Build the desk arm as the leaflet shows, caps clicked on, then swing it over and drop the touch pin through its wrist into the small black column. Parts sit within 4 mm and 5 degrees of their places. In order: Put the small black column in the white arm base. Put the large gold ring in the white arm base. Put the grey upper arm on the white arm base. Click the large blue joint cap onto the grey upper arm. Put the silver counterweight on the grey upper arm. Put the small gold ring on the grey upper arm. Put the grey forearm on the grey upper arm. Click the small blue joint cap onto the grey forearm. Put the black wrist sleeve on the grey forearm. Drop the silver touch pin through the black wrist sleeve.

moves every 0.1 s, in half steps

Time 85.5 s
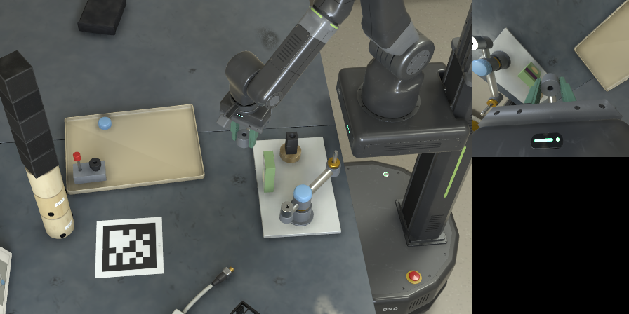C552 R505861543500600500412500548036e563730564

R595480488500458500500
R587482488500458500500
R576486490500460498500
R565488492500460498500
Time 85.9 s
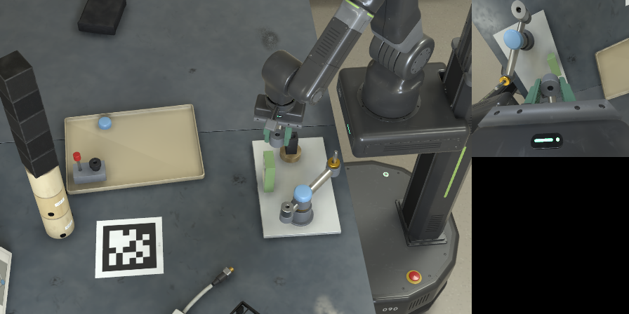C552 R526857540500600500401500515036e576725568

R555490494500458500500
R550492495500460500500
R559492493500468498500
R572492491500478498500
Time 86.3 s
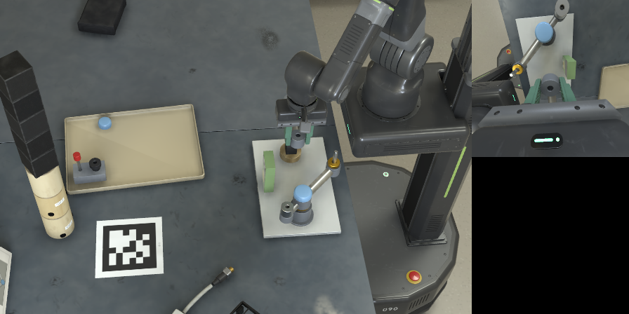C552 R538855539500600500401500487036e584723571

R574498492498488500500
R567506492498496500500
R542510495
R519510498
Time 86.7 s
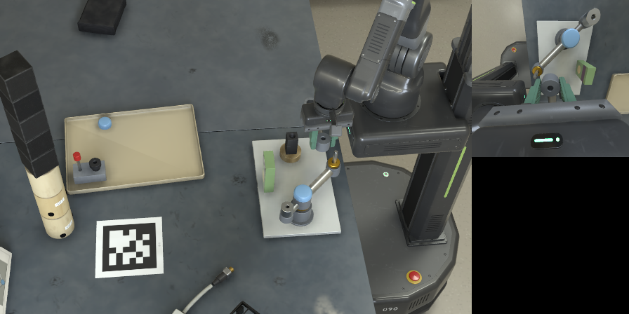C552 R552856537500600500402500482036e590722574

R504506499
hold
R500500502
hold
hold
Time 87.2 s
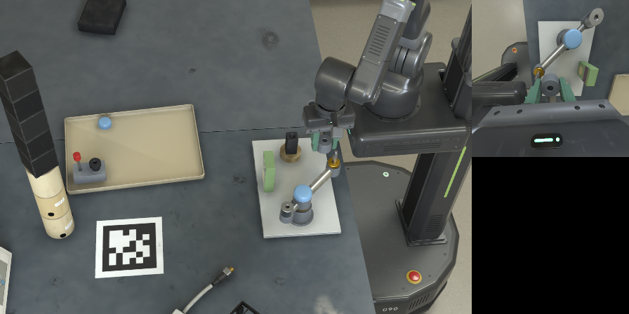C552 R552857537500600500402500482036e590722573

hold
hold
hold
hold
hold
R498500502
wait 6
R513502505
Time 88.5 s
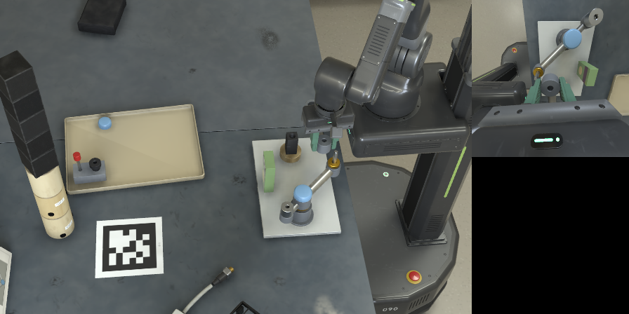C552 R552857537500600500402500482036e590722573

R525506510
R534510512
R536510512
R528512510
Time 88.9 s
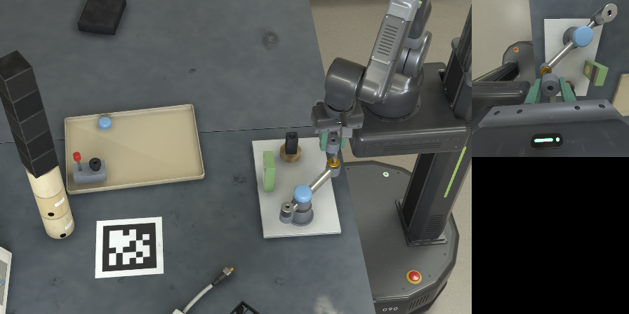C552 R558859539500600500402500482036e592722574

R517516508
R507518504
R504520501
R502520500
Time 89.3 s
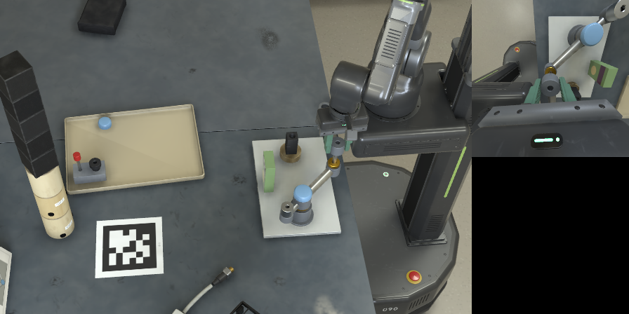C552 R561863539500600500402500482036e591722571

R500522502
R498526502
R500530502
R500532500
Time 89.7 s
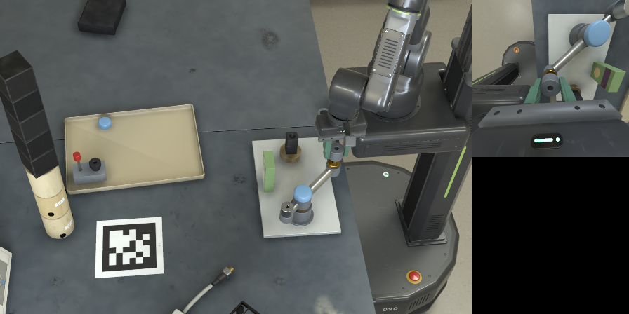C552 R561868539500600500402500482036e588724563

R500530502
R500520502
R500510502
R500504502
